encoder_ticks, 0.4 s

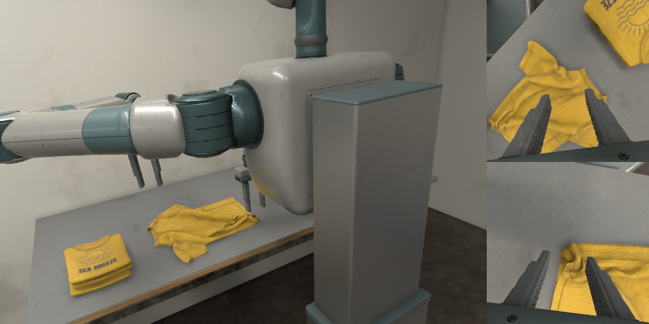R joints 76 29 -104 112 70 -76 87, 495 -95 70, -1 0 -100, 0 100 0, 53. L joints 87 54 -88 116 90 -86 28, 541 264 253, 0 -8 -100, 57 82 -7, 50. Torso joints 811. Base. Camera -496 470 665, 83 -44 -34, -49 -87 -8
2907,2377,870,3325,2847,1178,3040,53,3035,2662,1049,3369,3071,1070,2362,50,811,0,0,2048

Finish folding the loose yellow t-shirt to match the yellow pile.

2886,2372,865,3315,2822,1190,3051,50,3035,2662,1049,3369,3071,1070,2362,50,811,0,0,2048
